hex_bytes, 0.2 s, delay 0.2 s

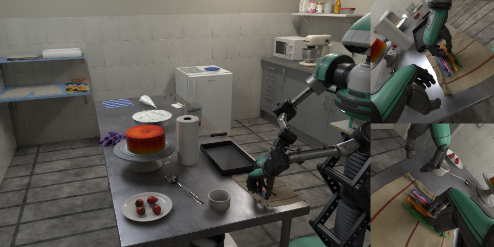R 336 719 1234, -1 100 3, -93 0 -38, 7, tips 16 35 124, 21 58 125, 4 56 125, -13 52 122, -28 54 109. L 294 688 1095, 0 100 -1, 33 -1 -94, 36, tips 15 -21 124, 21 -72 125, 4 -73 125, -13 -73 122, -28 -75 109. Base. Camera 1594, 0 34 94, 100 1 0

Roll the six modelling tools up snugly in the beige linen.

800800800800800800FFF800800800800800800800800800800800800800800800800800800800800800A0D800800800800800800800800800800800800800800800800800800
